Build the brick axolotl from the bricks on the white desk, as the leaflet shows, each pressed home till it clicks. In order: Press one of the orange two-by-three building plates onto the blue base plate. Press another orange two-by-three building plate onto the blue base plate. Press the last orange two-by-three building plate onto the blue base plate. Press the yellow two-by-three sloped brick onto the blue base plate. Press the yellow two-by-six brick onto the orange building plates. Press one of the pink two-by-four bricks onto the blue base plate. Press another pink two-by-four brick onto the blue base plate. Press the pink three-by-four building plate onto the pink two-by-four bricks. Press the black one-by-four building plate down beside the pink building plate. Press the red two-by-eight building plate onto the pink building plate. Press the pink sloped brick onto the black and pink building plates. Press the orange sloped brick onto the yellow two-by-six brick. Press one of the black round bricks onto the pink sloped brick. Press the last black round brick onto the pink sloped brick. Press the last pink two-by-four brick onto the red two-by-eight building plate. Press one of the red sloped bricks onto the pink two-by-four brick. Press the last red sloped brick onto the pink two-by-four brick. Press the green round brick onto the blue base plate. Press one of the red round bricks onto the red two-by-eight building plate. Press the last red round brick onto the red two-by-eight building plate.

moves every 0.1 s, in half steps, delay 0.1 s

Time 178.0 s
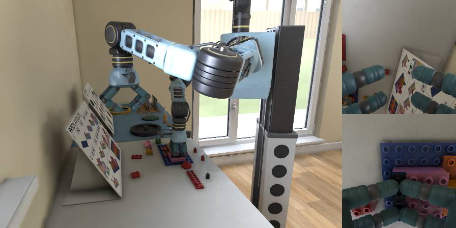C516 R509620508497600499478500597000t519492608i519508608m481507607r481494608e515543582 L471547430499600500409500458028t519522609i519478609m481478609r481522609e529513386

R502504502
R502498502
R502496502
R502496502
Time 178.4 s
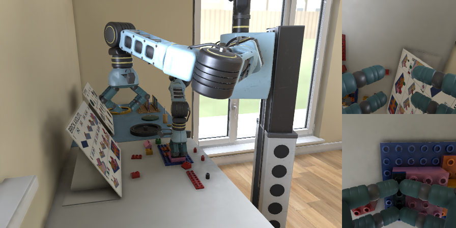C516 R509619508497600499478500597000t519492608i519508609m481507608r481493609e515543582 L470547430500600500409500458028t519522609i519478609m481478609r481522609e528513386

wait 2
Rt500506496i500492494m500493494r500508493
R502498500t500502499i500497498m500497498r500503498
Rt500499500i500501500m500501500r500499500
Rt500498500i500502500m500502500r500498500
hold
Rm500502500r500498500
R502498502r500498500
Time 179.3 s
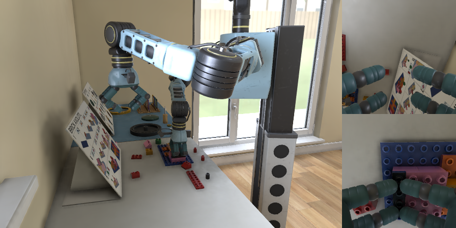C516 R509619508497600499478500598003t519490609i519510609m481509608r481491609e515543582 L470547430500600500409500458028t519522609i519478609m481478609r481522609e529513386

R502490502
R502482500t500494500i500506500m500506501r500494500
R507482491502500496500m500507501r500494500
R512490481501500490500
R512502483m500503500
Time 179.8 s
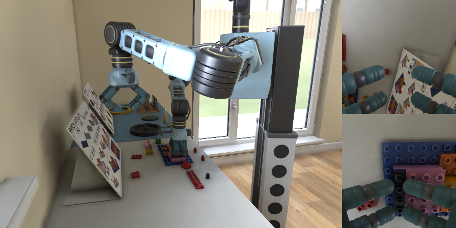C516 R509617507498600500478500598013t519485609i519514609m481514609r481486609e514543581 L470547430500600500409500458028t519522609i519478609m481478609r481522609e529513386

R509510489
R504516498
R502516502
R502516502
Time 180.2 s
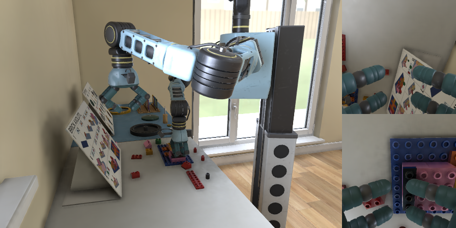C516 R510618505502600500478500598015t519484609i519516609m481516609r481484609e514544579 L470547430500600500409500458028t519522609i519478609m481478609r481522609e529513386

R502516502
R502520502i500501501
R502522500i500502502
R502522500i500503504m500502504
